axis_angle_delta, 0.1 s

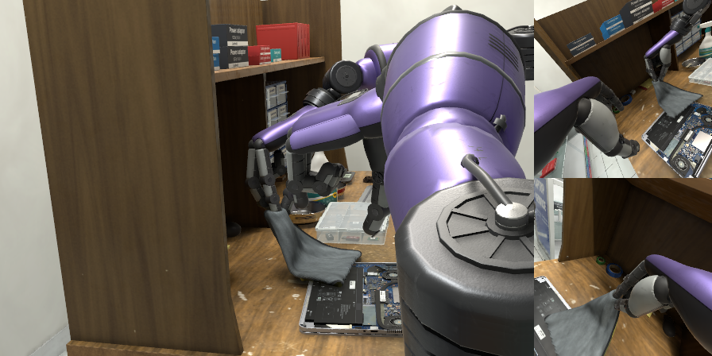R 919 -452 159, 3 23 -97, 89 44 13, 0, tips 26 68 218, 42 91 221, 11 91 219, -18 75 98, -39 74 89. L 741 -130 246, 16 -26 -95, -93 29 -24, 69, tips 26 -14 218, 27 -143 219, 10 -76 130, -17 -70 116, -38 -69 104. Camera 598 770 502, 27 -94 -22, -96 -26 -6

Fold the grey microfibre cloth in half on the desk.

right position: -2.6 1.9 4.0; rotation: 0.70 0.01 0.72 8.4; thumb: 0.2 2.8 -1.0; index: -0.5 -1.6 -0.6; middle: -0.1 -1.1 -0.5; ring: 0.0 0.1 -0.1; little: 0.1 0.0 0.0
left position: 1.8 -1.8 -1.5; rotation: -0.71 -0.49 -0.50 7.0; gripper: 5.5; thumb: 0.0 -1.1 0.0; index: 0.0 1.2 0.0; middle: 0.0 0.0 0.0; ring: 0.0 0.0 0.0; little: 0.0 0.0 0.0
